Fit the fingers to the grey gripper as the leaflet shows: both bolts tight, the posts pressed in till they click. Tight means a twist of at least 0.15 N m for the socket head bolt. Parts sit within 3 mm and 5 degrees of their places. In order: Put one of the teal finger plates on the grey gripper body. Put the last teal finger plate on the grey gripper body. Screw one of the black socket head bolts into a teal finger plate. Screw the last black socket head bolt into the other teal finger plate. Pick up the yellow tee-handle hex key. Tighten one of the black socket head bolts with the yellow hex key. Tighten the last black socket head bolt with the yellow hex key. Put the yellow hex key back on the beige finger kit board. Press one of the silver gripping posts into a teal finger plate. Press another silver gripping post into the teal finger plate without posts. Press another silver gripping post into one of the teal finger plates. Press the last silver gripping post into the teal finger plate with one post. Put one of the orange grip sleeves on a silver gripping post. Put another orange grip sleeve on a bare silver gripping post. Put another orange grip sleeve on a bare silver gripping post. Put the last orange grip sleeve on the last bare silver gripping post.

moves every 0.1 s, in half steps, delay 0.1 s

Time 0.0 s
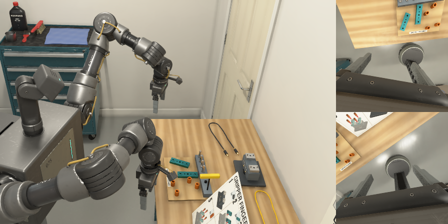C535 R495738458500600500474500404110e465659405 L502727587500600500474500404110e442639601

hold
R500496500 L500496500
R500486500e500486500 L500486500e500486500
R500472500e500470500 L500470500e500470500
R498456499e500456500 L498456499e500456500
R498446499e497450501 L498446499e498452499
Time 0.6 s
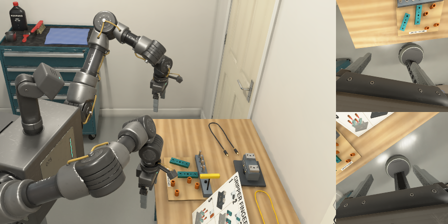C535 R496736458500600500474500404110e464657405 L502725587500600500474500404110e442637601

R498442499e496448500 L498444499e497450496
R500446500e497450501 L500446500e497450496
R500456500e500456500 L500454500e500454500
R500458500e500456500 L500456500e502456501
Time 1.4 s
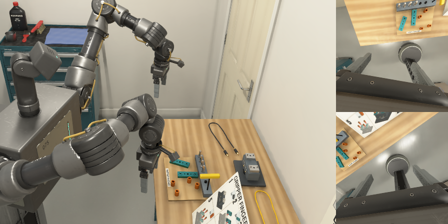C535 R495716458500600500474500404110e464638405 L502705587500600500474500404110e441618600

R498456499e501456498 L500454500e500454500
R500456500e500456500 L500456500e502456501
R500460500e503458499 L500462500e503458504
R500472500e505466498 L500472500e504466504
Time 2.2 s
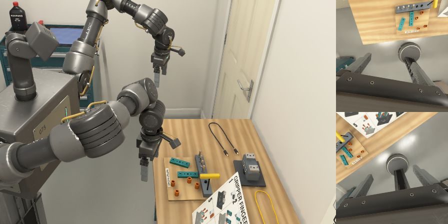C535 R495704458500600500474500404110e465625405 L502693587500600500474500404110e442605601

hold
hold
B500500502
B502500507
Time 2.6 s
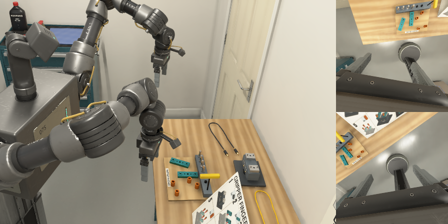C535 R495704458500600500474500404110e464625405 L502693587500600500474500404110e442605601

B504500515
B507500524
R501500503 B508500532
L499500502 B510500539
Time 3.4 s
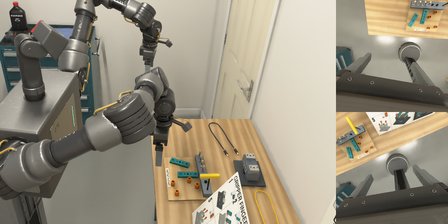C535 R505703478500600500492500400110e482625419 L487692606500600500492500400110e427605608

B519501570
L499500501 B520501575
B521502580
B522502583
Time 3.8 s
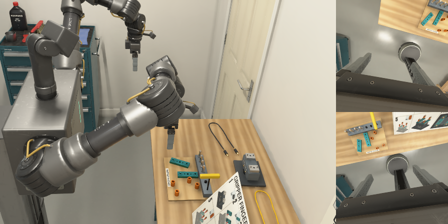C535 R511704502500600500513500401110e501625438 L467693623500600500513500401110e409605613

R497498502 B523502583
B524502586
B524502588
B523502587
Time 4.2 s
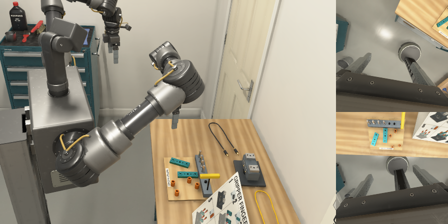C535 R511704532500600500537500407110e517625467 L439693638500600500537500407110e385605613

B523502585
L496498500 B522502583
B522502582
B521502579
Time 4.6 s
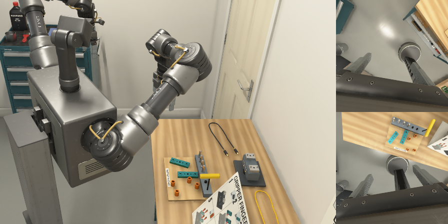C535 R504704560500600500559500419110e526625499 L408693645500600500559500419110e362605608

B521502575
L502500500 B519502569
B518502566
B516501560
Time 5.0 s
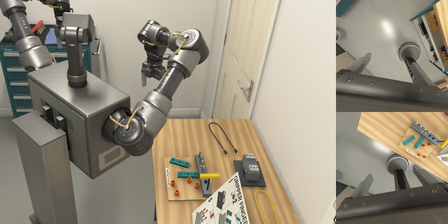C535 R493704583500600500575500434110e527625529 L381693646500600500575500434110e343605599

R500500498 B514501553
B512501547
L502498498 B511501540
R503498496 B509501533
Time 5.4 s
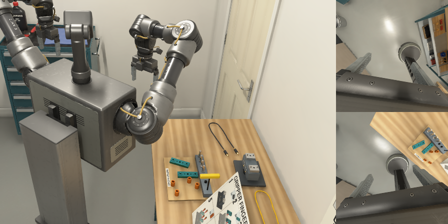C535 R482704597500600500584500445110e524625550 L362693642500600500584500445110e331605590

B507501525
B504501517
R502500498 L504498499 B502501508
hold
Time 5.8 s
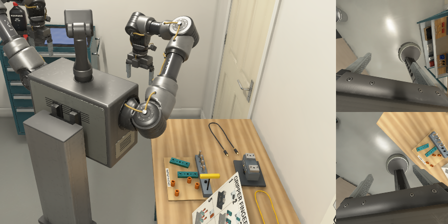C535 R477704603500600500587500451110e521625559 L354693640500600500587500451110e326605585

hold
L500500498
hold
R500500500
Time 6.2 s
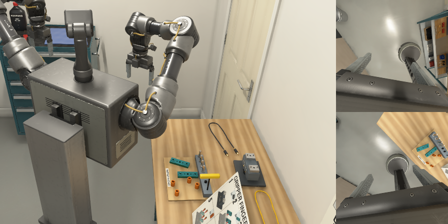C535 R478704603500600500587500451110e521625560 L355692640500600500587500451110e326605585

hold
hold
hold
B500500500
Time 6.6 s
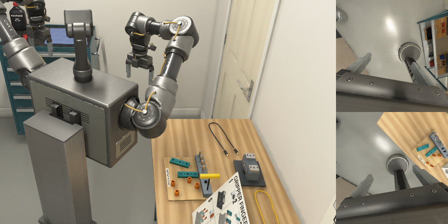C535 R477704603500600500587500451110e521625560 L354693640500600500587500451110e326605585

E491500
E471502
E442503
E409505
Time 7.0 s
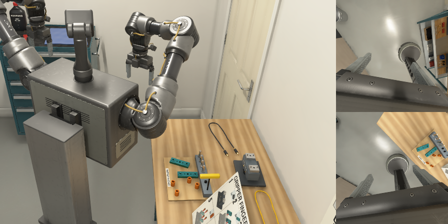C535 R478704603500600500587500451110e521625560 L354693640500600500587500451110e326605585

E379507
E356508
E341509
E335509
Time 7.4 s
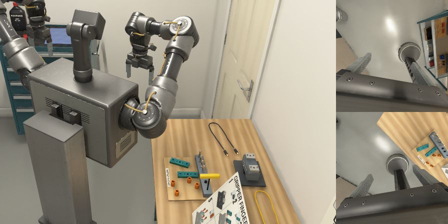C535 R478704603500600500587500451110e521625560 L354693640500600500587500451110e326605585

E337509
E348508
E367507
E393506
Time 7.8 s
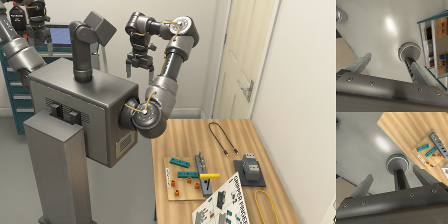C535 R478704603500600500587500451110e521625560 L354693640500600500587500451110e326605585

E425505
hold
hold
hold
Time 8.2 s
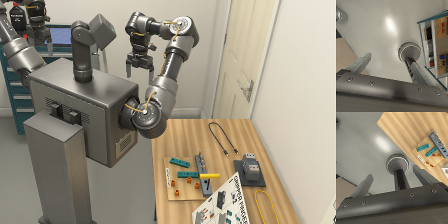C535 R478704603500600500587500451110e521625560 L354693640500600500587500451110e326605585

hold
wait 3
R510504492500506500460e510494492
R525512483500514500460e523486483
R551522467500536500460e544480469
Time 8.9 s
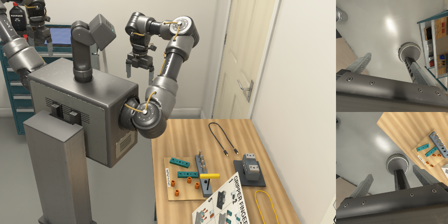C535 R478704602500600500587500450110e522624559 L354693640500600500587500451110e326605585

R575532452500560500460e565482458
R595540438500584500460e592502452
R607546431500594500469e606524451
R612550426500600500500e616538445
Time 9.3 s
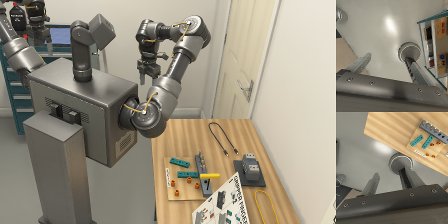C535 R491710594500600500563500422064e534622552 L354693640500600500587500451110e326605585

R612550426500600500500e611542438
R610550427500602500500e604544432
R612550428500602500500e599544423
R612550426500602500500e592544415
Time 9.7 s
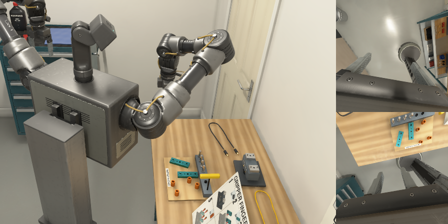C535 R512720579500600500500500400048e556630540 L354693640500600500587500451110e326605585

R608548427500600500500
R603544432498594500500
R592540440498584500500
R571532453500562500500
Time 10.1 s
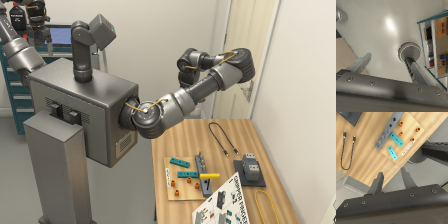C535 R534729565500600500436500423048e572639522 L354693640500600500587500451110e326605585

R551524467500544500500
R532514479500524498500
R517508488
R507504496
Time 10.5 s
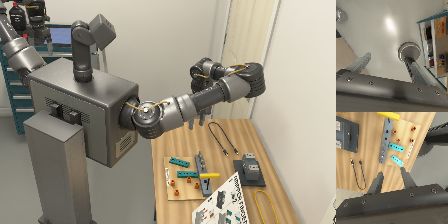C535 R545735557499600500414500448048e579645511 L354693640500600500587500451110e326605585

hold
hold
hold
R496512501500514500500
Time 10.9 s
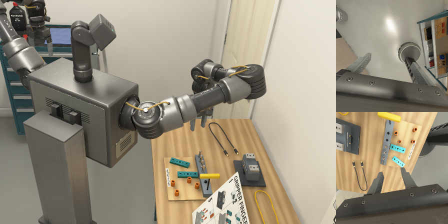C535 R546735557500600500414500449048e580646510 L354693640500600500587500451110e326605585

R491528504500534500500e498512518
R486552509500568500500e497526532
R481572512500596500500e497542540
R476584513500614500500e495558546
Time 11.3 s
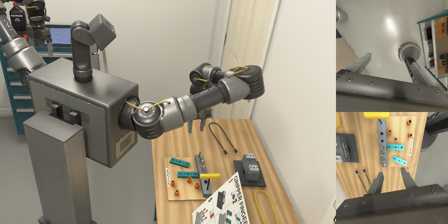C535 R544742558500600500402500478048e579648514 L354692640500600500587500451110e326605585

R476586513500620500500e493562546
R476584513500620500500e495562540
R477584511500620500500e491566539
R475584510500620498500e492570535
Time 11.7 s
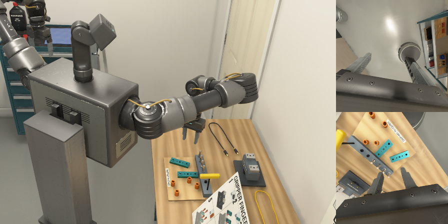C535 R540759561500600499417500556048e578660523 L354693640500600500587500451110e326605585

R476582513502620499500e489570530
R474584512502620499500e487572528
R476584513500618500500e483570527
R479572511500602500500
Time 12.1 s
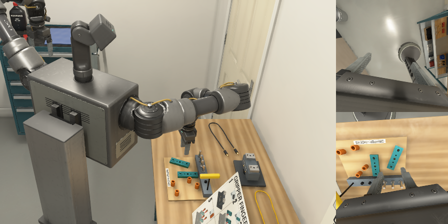C535 R535776563500600500484500599048e576674529 L354693640500600500587500451110e326605585

R484560508500584500500
R488538505502552500500
R493524503502524500500
R498510501
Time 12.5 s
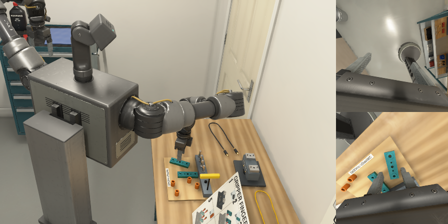C535 R532787565499600500533500594048e573685533 L354693640500600500587500451110e326605585

hold
R500500500500500498500
hold
hold
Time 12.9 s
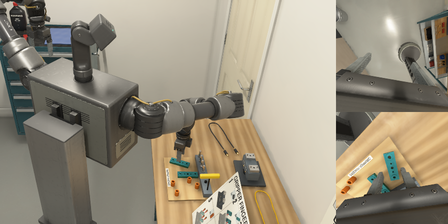C535 R532788565500600500534500594048e573686533 L354693640500600500587500451110e326605585

hold
R500514500
R500530500
R500544498
R502544500
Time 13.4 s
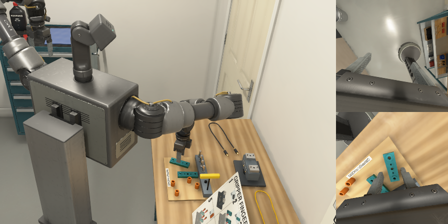C535 R532790565500600500534500594048e572688533 L354693640500600500587500451110e326605585

R500536500
R500524500
hold
R500504500
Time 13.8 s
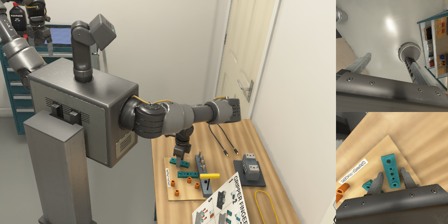C535 R532798565500600500534500594048e571694533 L354693640500600500587500451110e326605585

R500500500
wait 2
R500500500500500500460
R500500500500500500460
R500500500500500500460
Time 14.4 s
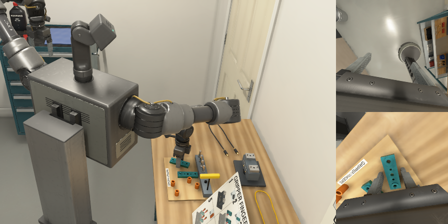C535 R532798565500600500534500594046e571694533 L354693640500600500587500451110e326605585

R500500500500500502461
hold
hold
R500492500
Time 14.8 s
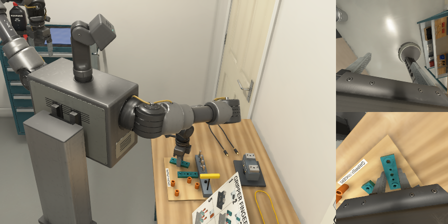C535 R532798565500600500534500594031e571694533 L354693640500600500587500451110e326605585

R500480500
R506456499500498500500e508464500
R518428500500494498500e516442494
R541410499500490500500e526424477
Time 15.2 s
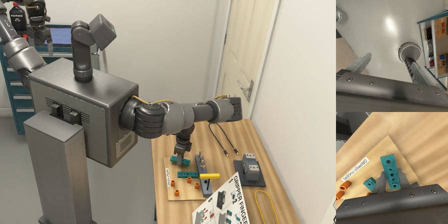C535 R533793565500600500533500594031e572691533 L354693640500600500587500451110e326605585

R570408500500488500500e535422455
R599422499498486500500
R621442500498486500500
R633466501500486500500
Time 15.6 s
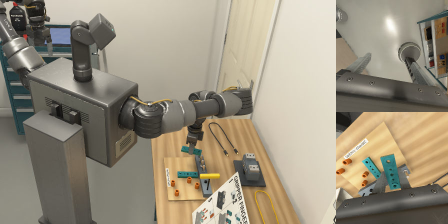C535 R547776565500600500525500597031e578677525 L354693640500600500587500451110e326604585

R640480500500486500500
R642490501500484500500
R642496501500484500500e508492475
R639500502500484498500e504492493
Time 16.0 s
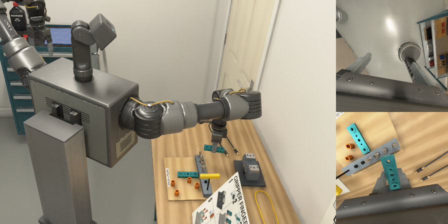C535 R575772565499600500515501599031e583672514 L354693640500600500587500451110e326605585

R639502502500486498500e500498508
R633502503500486498500
R625500503500486498500e489520530
R604500502500488498500e485526536
